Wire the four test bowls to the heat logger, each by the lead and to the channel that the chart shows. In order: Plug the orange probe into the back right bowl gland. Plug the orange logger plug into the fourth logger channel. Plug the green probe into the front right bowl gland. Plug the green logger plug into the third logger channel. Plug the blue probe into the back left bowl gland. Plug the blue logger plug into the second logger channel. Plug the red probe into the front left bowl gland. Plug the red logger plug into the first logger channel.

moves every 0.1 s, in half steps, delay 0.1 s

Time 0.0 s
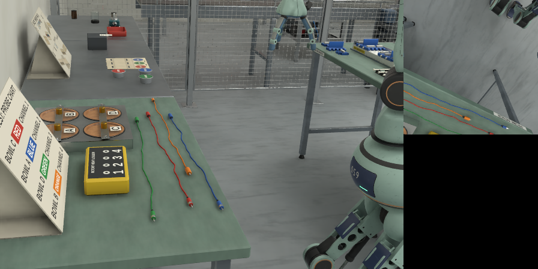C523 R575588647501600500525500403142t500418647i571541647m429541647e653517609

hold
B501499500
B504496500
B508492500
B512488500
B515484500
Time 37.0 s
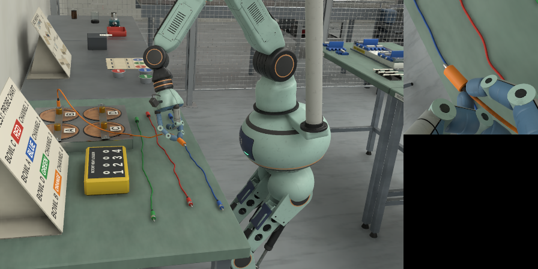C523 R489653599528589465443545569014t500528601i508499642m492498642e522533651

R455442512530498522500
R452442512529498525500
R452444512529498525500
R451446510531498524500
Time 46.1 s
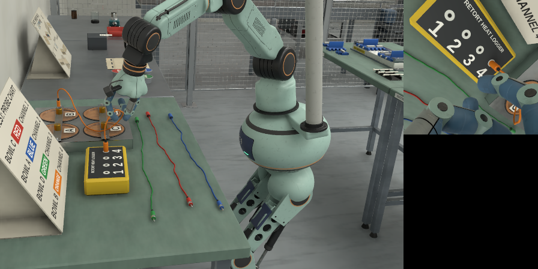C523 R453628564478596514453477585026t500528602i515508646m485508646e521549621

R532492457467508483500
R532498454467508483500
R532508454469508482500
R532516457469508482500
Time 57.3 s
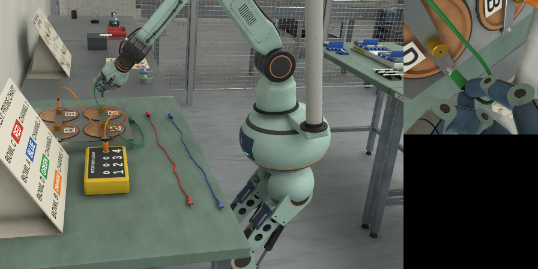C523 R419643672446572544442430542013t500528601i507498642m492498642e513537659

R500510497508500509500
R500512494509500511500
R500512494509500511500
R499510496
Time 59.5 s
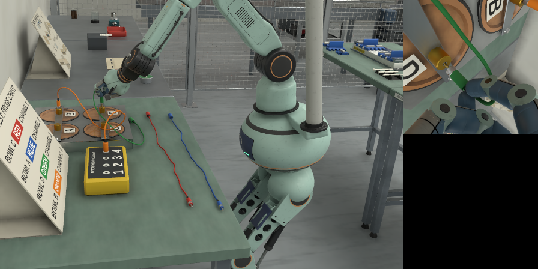C523 R419648671440563549449423537013t500528601i507499642m493499642e510541656

R502516499
R502516499500500500500
R500518500
R500520500
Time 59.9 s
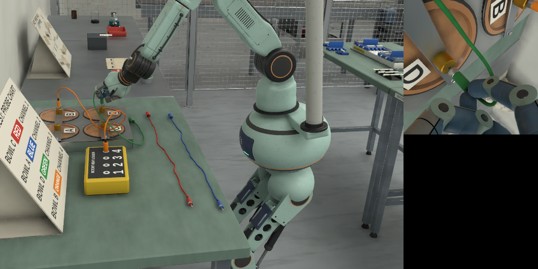C523 R420650671440563549449422537013t500528601i507501642m493501642e509542656

R501522502t500500502
R501522502t500499500
R500520503t500500499
R497522503t500500499
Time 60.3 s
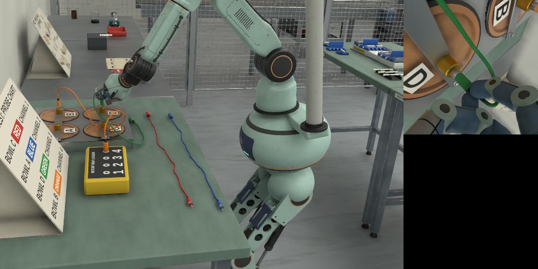C523 R420652671439563549450422537014t500528602i507504643m493504643e508542655

R495518504
R494512505
R494506508
R494502508
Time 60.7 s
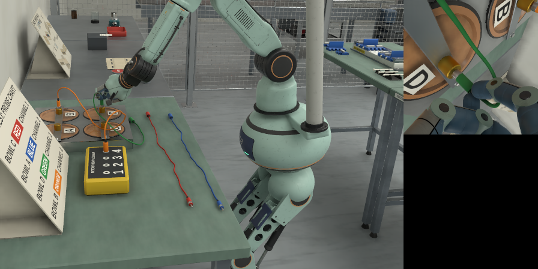C523 R420652670439562549450422537015t500528601i507505643m493505643e508543655

R495502507
R495502504
R497504503
hold
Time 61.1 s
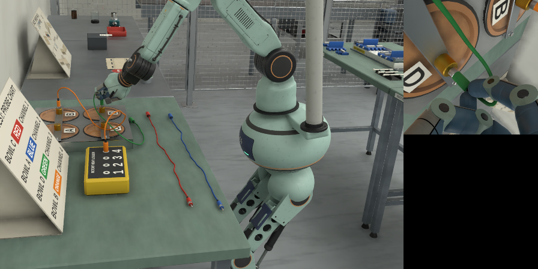C523 R419651671439563549449422537012t500528601i507501642m493501642e508542656

hold
Ri505504500m494504501
Ri508505499m491505500
Ri508505499m492505499
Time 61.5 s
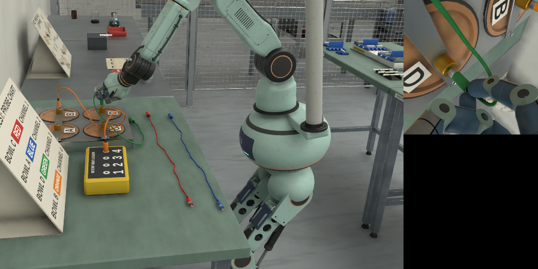C523 R419652671440563549449422537015t500528601i509502642m491501642e508542656

Rt500500501i509505498m490506500
Rt500500502i506504503m494504503
Ri501502504m499503504
Ri496500503m503501503
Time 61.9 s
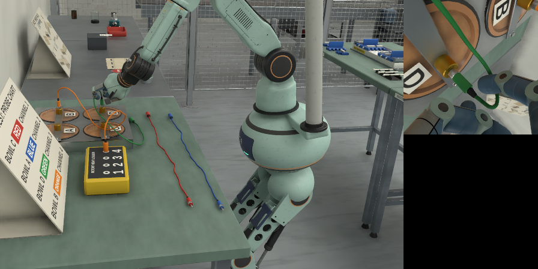C523 R419652671440563549449423537030t500528602i518508642m481508643e508542656

Ri496500503m504500502
Rt500500498
Ri500501502m501500501
hold
hold
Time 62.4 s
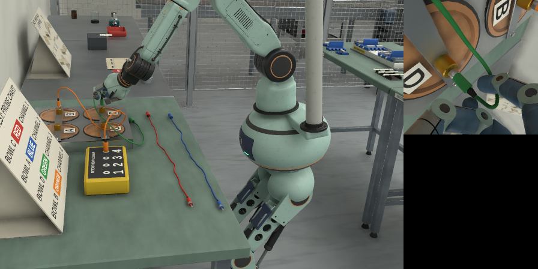C523 R419652671440563549449423537026t500528602i515508646m485508646e508542656

R507486496502498499500t500500501
R512472492505496496500
R512468492509488489500t500500501
R510472494513480481500t500500501
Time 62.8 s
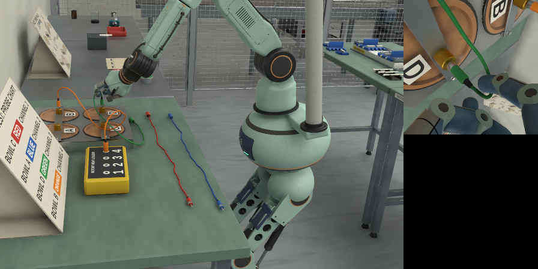C523 R421648670440563549446423534026t500528601i515509646m485508646e510540656

R510476494517476477500
R510476494517476477500
R510476494517476477500
R512476495517476477500
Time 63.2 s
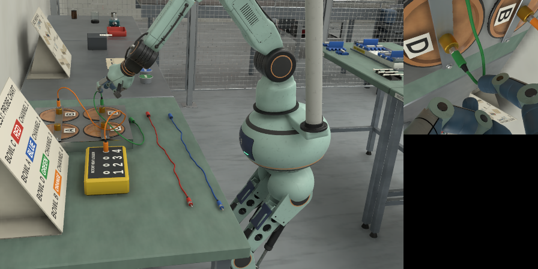C523 R423643669442567546430430514026t500528602i515509646m485508646e515536657

R512476495517476477500
R512476495517476477500
R512476495517476477500
R512476495519476476500
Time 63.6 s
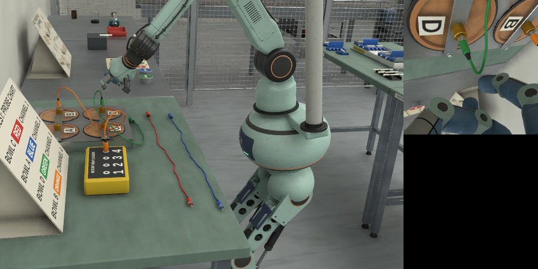C523 R426637668445571544419442491026t500528602i515509646m485508646e520532658

R515476495517476477500
R515476495517476477500
R516478497517476477500
R516480497517474477500
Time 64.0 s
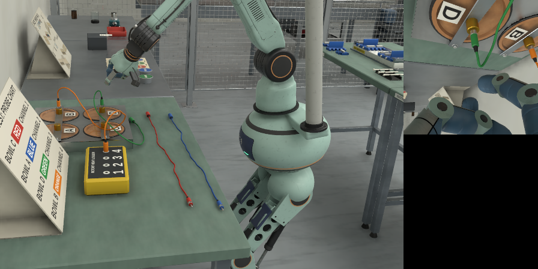C523 R429632667449573544414459469026t500528602i515509646m485508646e524530659

R517480496517474477500
R520482496517476477500
R523486496517476477500
R525488495517476477500
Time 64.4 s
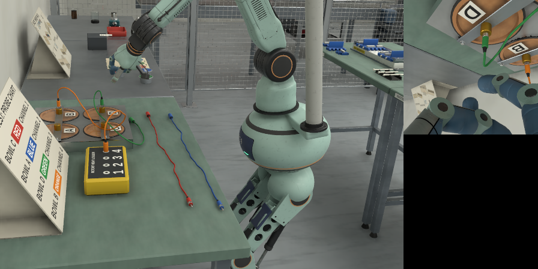C523 R433628666453576545417479448026t500528602i515509646m485508646e528527660

R525492495517476477500
R525498495517476477500
R525504495517476477500
R525508495519476476500
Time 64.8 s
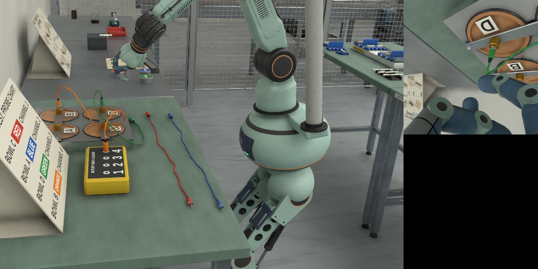C523 R438627665457577546427500432026t500528602i515509646m485508646e531526660

R523514496517476477500
R520518496517476477500
R517520496517476477500
R515522495517476477500
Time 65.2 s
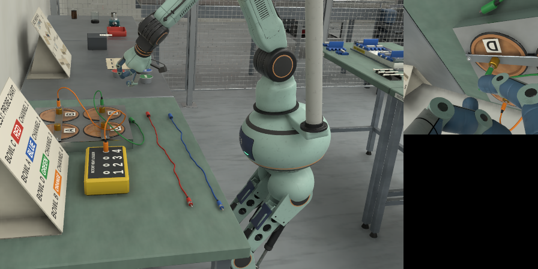C523 R443630664461578549443522421026t500528602i515509646m485508646e531526659

R513524497519476479500
R513526497519476479500
R510526497517476477500
R509526498517476477500
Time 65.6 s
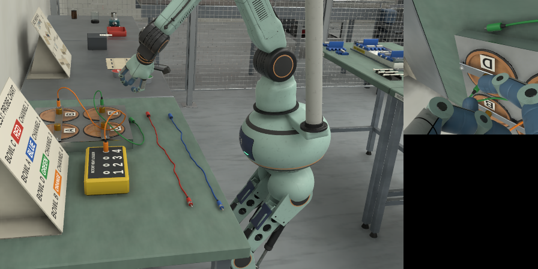C523 R447635664465577553463541416026t500528602i515509646m485508646e528528657

R509526498516476479500
R509526498516476479500
R509526498517476477500
R509526498517476477500
